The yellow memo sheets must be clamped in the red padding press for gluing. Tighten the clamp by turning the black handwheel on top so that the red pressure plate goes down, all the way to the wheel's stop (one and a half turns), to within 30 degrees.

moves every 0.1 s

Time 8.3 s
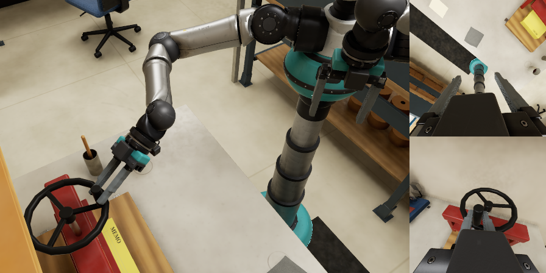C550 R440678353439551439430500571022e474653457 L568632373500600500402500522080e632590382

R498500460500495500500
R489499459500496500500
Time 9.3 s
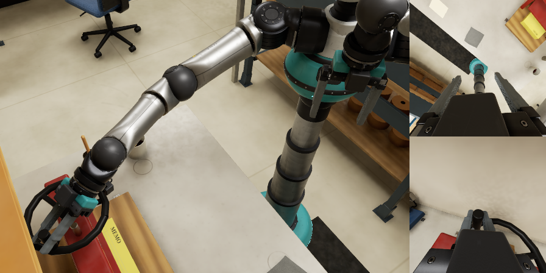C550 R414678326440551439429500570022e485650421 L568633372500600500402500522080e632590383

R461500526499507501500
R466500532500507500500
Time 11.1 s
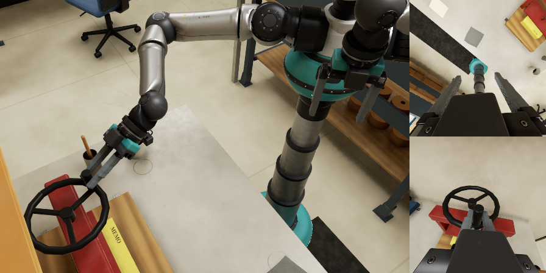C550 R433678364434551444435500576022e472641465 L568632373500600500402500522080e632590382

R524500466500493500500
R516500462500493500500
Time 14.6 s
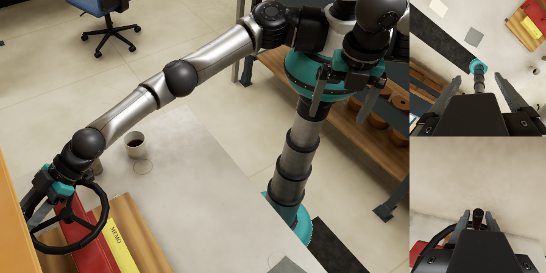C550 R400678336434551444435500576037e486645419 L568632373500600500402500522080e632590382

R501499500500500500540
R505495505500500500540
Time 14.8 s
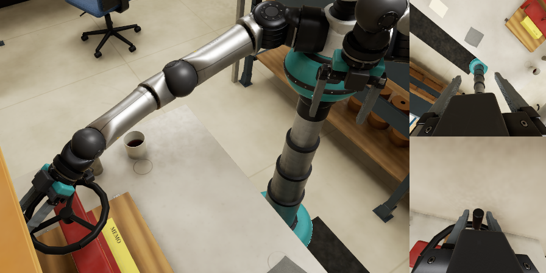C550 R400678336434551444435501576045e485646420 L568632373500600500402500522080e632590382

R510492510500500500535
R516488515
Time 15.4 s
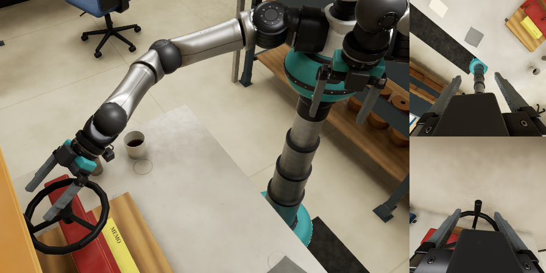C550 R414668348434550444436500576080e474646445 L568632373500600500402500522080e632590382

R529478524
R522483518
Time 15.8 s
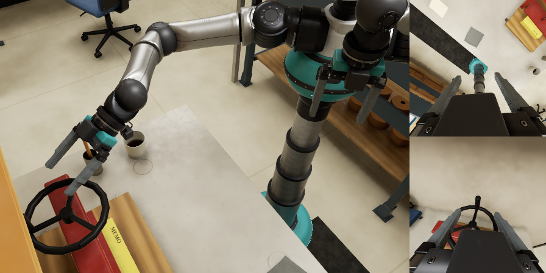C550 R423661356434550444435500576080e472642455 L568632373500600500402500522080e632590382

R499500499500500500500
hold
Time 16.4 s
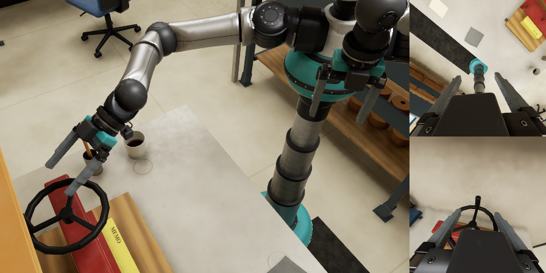C550 R423661355434550444435500576080e472642455 L568632373500600500402500522080e632590382

hold
hold
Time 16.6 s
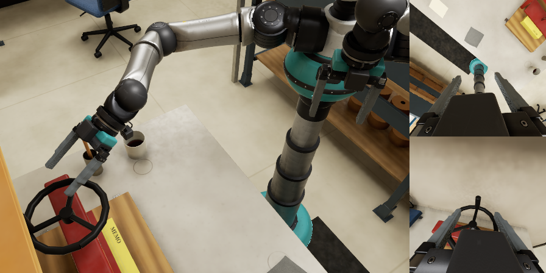C550 R423661355434550444435501576080e472642455 L568632373500600500402500522080e632590382

hold
hold
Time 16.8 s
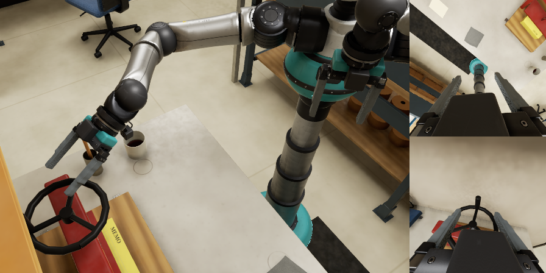C550 R423661355434550444435501576080e472642455 L568632373500600500402500522080e632590382

done
